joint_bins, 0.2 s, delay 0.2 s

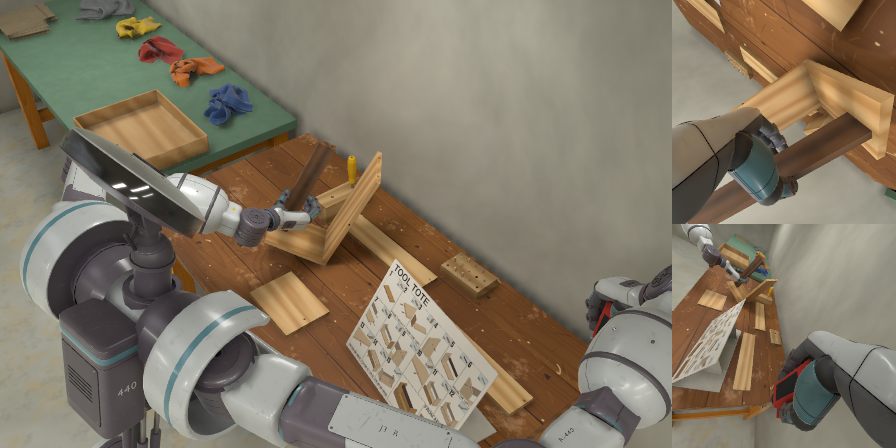R joints 114 80 -93 80 119 -75 -52, 636 -615 454, -1 -1 -100, 64 77 -1, 34, tips 8 29 151, 30 80 153, 7 88 154. L joints 81 60 -102 111 -20 -56 -2, 753 347 219, 80 60 -1, -53 73 44, 43, tips 23 -27 153, 31 -90 155, 7 -91 154. Torso joints 540. Base. Camera -353 -793 1500, 56 50 -66, 66 -75 -1

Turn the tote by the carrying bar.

128 128 128 128 128 128 128 42 128 128 128 128 128 128 128 128 128 119 133 132 127 107 130 151 60 128 128 128 128 128 128 128 128 128 128 128 128 128
